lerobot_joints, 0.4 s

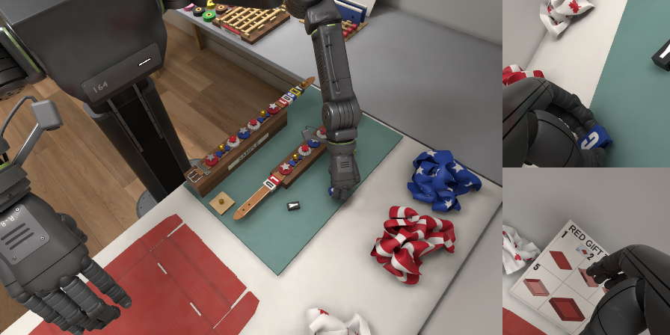R joints 129 48 -110 97 89 -71 49, 572 -221 400, 0 0 -100, 100 0 0, 81, tips 13 -10 103, 18 89 104, 3 89 105, -11 90 102, -24 88 86. L joints 86 45 -120 80 97 -20 -7, 592 234 27, 0 2 -100, -80 60 1, 13, tips 13 -26 104, 20 -52 105, 5 -51 105, -8 -35 47, -18 -35 43. Torso joints 737. Base. Camera 772 -135 723, -46 31 -83, 67 74 -9
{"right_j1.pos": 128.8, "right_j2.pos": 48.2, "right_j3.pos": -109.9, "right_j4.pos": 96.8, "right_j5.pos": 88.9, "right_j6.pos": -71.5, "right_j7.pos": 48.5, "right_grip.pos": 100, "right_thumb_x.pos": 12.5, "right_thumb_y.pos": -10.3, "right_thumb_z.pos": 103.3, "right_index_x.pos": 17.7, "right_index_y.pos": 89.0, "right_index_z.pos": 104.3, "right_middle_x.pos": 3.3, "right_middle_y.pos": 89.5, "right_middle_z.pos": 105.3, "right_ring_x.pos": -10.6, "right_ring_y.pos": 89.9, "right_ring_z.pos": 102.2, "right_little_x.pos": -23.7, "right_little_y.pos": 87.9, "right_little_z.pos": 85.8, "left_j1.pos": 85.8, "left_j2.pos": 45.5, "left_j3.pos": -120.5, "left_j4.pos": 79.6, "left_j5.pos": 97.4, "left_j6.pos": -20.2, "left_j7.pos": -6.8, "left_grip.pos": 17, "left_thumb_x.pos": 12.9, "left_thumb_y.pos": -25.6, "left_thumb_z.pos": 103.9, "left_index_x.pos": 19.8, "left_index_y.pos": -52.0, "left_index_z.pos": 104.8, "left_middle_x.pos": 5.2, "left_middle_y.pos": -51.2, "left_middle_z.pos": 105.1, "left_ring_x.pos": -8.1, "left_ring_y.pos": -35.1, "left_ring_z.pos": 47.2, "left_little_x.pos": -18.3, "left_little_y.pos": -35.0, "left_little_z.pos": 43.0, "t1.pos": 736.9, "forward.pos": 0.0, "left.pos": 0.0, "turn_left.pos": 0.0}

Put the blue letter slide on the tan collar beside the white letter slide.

{"right_j1.pos": 128.8, "right_j2.pos": 48.2, "right_j3.pos": -109.9, "right_j4.pos": 96.8, "right_j5.pos": 88.9, "right_j6.pos": -71.5, "right_j7.pos": 48.5, "right_grip.pos": 100, "right_thumb_x.pos": 12.5, "right_thumb_y.pos": -10.3, "right_thumb_z.pos": 103.3, "right_index_x.pos": 17.8, "right_index_y.pos": 89.0, "right_index_z.pos": 104.3, "right_middle_x.pos": 3.3, "right_middle_y.pos": 89.5, "right_middle_z.pos": 105.3, "right_ring_x.pos": -10.6, "right_ring_y.pos": 89.9, "right_ring_z.pos": 102.2, "right_little_x.pos": -23.7, "right_little_y.pos": 87.8, "right_little_z.pos": 85.8, "left_j1.pos": 75.3, "left_j2.pos": 46.4, "left_j3.pos": -103.9, "left_j4.pos": 73.0, "left_j5.pos": 111.7, "left_j6.pos": -30.7, "left_j7.pos": -39.2, "left_grip.pos": 0, "left_thumb_x.pos": 13.7, "left_thumb_y.pos": -36.8, "left_thumb_z.pos": 100.8, "left_index_x.pos": 19.1, "left_index_y.pos": -48.0, "left_index_z.pos": 103.5, "left_middle_x.pos": 4.9, "left_middle_y.pos": -45.4, "left_middle_z.pos": 102.9, "left_ring_x.pos": -8.1, "left_ring_y.pos": -34.8, "left_ring_z.pos": 47.4, "left_little_x.pos": -18.1, "left_little_y.pos": -35.1, "left_little_z.pos": 42.9, "t1.pos": 737.0, "forward.pos": -0.1, "left.pos": 0.1, "turn_left.pos": 0.0}
